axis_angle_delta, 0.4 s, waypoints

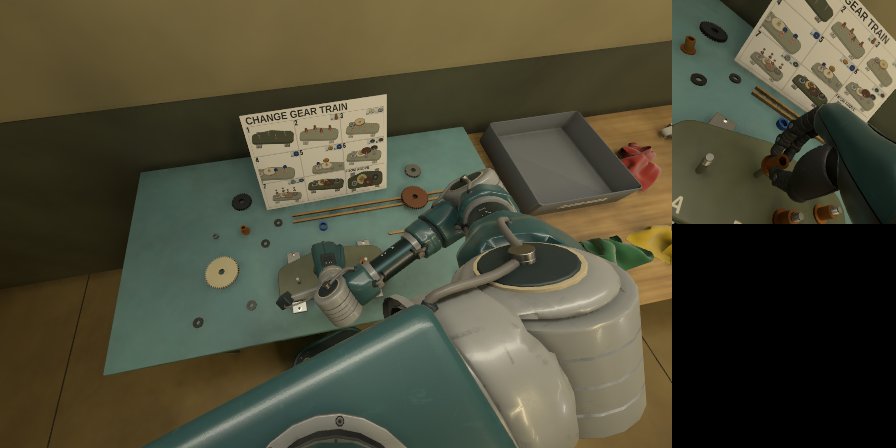R 320 -87 947, 16 -2 -99, 95 -26 16, 10, tips 15 34 124, 24 58 125, 7 59 125, -10 43 56, -22 42 51. Base. Camera 109 -31 1616, 40 -19 -90, -43 -90 0

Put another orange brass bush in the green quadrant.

position: 0.2 0.0 -0.2; gripper: 0.0; thumb: 0.0 1.0 -0.3; index: -0.1 -0.4 -0.1; middle: 0.0 -0.7 -0.3; ring: 0.0 0.0 0.0; little: 0.1 0.0 0.0
base: 0.0 0.0 0.0
